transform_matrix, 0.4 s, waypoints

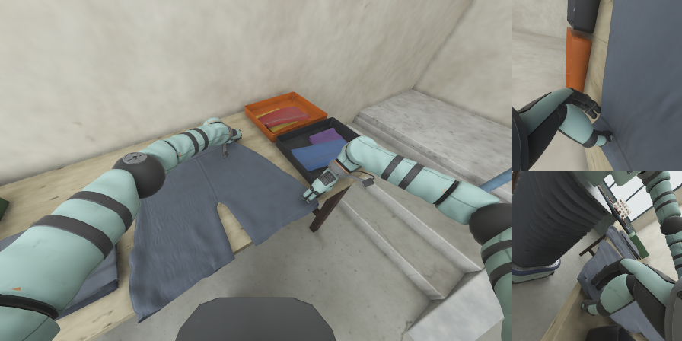R 468 -195 814, 2 11 -99, -46 88 9, 30, tips 13 18 105, 18 61 105, 3 60 105. L 766 110 814, 45 34 -82, -61 79 -1, 35, tips 13 -16 104, 18 -63 105, 3 -63 105. Base. Head 0 40. Camera 167 -1 1321, 64 0 -77, 0 -100 0
right matrix: -0.887 -0.461 0.025 0.468 -0.455 0.883 0.111 -0.195 -0.073 0.087 -0.994 0.814; gripper: 0.030; thumb: 0.013 0.018 0.105; index: 0.018 0.061 0.105; middle: 0.003 0.060 0.105
left matrix: -0.646 -0.614 0.454 0.766 -0.513 0.789 0.338 0.110 -0.566 -0.014 -0.824 0.814; gripper: 0.035; thumb: 0.013 -0.016 0.104; index: 0.018 -0.063 0.105; middle: 0.003 -0.063 0.105
base: 0.000 0.000 0.000
head: 0.000 0.698

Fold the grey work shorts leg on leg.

right matrix: -0.888 -0.459 0.016 0.465 -0.454 0.883 0.118 -0.191 -0.068 0.098 -0.993 0.813; gripper: 0.018; thumb: 0.012 0.024 0.104; index: 0.018 0.054 0.105; middle: 0.003 0.053 0.105
left matrix: -0.647 -0.614 0.452 0.763 -0.512 0.789 0.339 0.116 -0.565 -0.011 -0.825 0.813; gripper: 0.021; thumb: 0.013 -0.023 0.104; index: 0.017 -0.057 0.105; middle: 0.003 -0.054 0.105
